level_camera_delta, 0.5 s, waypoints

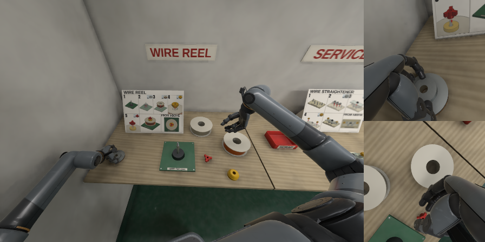R 235 456 465, -77 64 3, 64 77 -3, 27, tips 17 25 124, 25 68 125, 6 68 125, -13 40 67. L -393 648 399, 25 95 17, 56 0 -83, 27, tips 17 -17 109, 27 -77 110, 6 -44 69, -13 -40 61. Base. Camera 657, 0 67 74, 100 0 0

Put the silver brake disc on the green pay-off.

R500500500500500500499t500500500i500500500m500501500r500500500 L500482499500500500484t501484495i499516493m500500495r500499496 B500500500
